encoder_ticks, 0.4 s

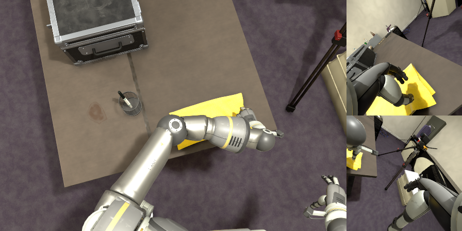R joints 121 84 -81 132 -121 66 -126, 632 -305 254, 0 0 -100, 100 0 0, 81, tips 13 -10 103, 20 89 104, 5 89 105, -9 34 65, -17 33 67. L joints 114 5 -97 72 41 -94 116, 771 -16 85, 2 2 -100, -72 -69 -2, 32, tips 12 -17 104, 20 -62 105, 5 -62 105, -8 -34 55, -18 -33 50. Torso joints 82. Camera 451 115 1181, 17 11 -98, 50 -87 -1
3421,3005,1127,3544,677,2797,611,81,13,-10,103,20,89,104,5,89,105,-9,34,65,-17,33,67,3342,2100,942,2862,2518,983,3371,32,12,-17,104,20,-62,105,5,-62,105,-8,-34,55,-18,-33,50,82

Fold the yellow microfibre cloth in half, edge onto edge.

3421,3005,1128,3545,677,2799,612,81,13,-8,104,20,83,105,5,86,105,-9,34,56,-18,33,51,3344,2116,935,2896,2519,974,3387,33,12,-17,104,20,-61,105,5,-61,105,-8,-34,55,-17,-32,50,82
